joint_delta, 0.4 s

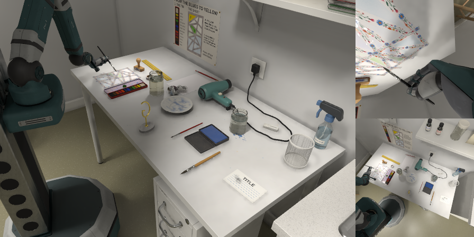R joints -59 37 131 -53 -127, 382 459 86, 87 50 -1, -37 62 -69, 3, tips 16 37 124, 24 54 126, 7 55 125. Torso joints 528. Base. Camera 255 -1044 717, 28 76 -58, 94 -34 1

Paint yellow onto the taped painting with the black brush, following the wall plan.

R564410545538518497t502514495i498493497m499492496 B500500500
